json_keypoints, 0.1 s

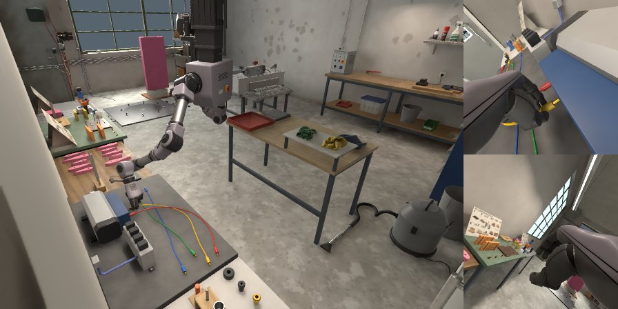R 538 -275 385, 66 -1 -75, 75 1 66, 37, tips 15 21 125, 23 73 125, 5 73 125, -11 40 66, -27 38 59. L 131 662 56, 2 4 -100, 90 -43 0, 8, tips 15 -34 124, 21 -58 125, 5 -56 124, -12 -42 56, -28 -39 51. Base. Camera -829 1405 989, 38 -79 -48, -90 -44 1
{"right": {"points": [459.5, -274.4, 475.5, 516.8, -275.6, 366.4, 559.8, -274.9, 403.7], "thumb": [15.1, 20.9, 124.5], "index": [22.8, 73.0, 125.5], "middle": [5.0, 72.7, 125.0], "ring": [-11.3, 40.0, 66.2], "little": [-27.0, 37.6, 59.3]}, "left": {"points": [128.6, 657.3, 175.6, 143.5, 656.1, 55.7, 118.0, 668.3, 55.7], "thumb": [15.3, -33.8, 123.6], "index": [21.5, -58.4, 124.8], "middle": [5.0, -55.6, 124.4], "ring": [-11.7, -42.2, 55.7], "little": [-27.6, -39.4, 50.9]}, "base": [0.0, 0.0, 0.000]}

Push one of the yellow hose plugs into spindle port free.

{"right": {"points": [459.4, -274.4, 475.7, 516.6, -275.6, 366.4, 559.9, -274.9, 404.1], "thumb": [14.6, 20.4, 124.6], "index": [22.4, 73.2, 125.5], "middle": [5.0, 72.9, 125.1], "ring": [-11.3, 40.0, 66.5], "little": [-27.0, 37.6, 58.6]}, "left": {"points": [131.9, 663.9, 175.6, 143.0, 664.8, 55.7, 125.0, 673.4, 55.7], "thumb": [17.1, -49.4, 118.3], "index": [20.4, -50.2, 121.8], "middle": [5.0, -48.8, 121.2], "ring": [-11.6, -42.2, 55.7], "little": [-27.4, -39.5, 50.8]}, "base": [0.0, -0.1, 0.000]}
